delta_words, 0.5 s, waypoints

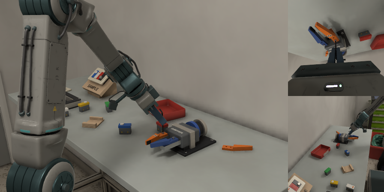R 28 443 1041, 54 83 15, -24 -1 97, 4. Camera 550, -2 33 95, 100 7 0

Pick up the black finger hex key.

R down 2 ccw 1 close 4
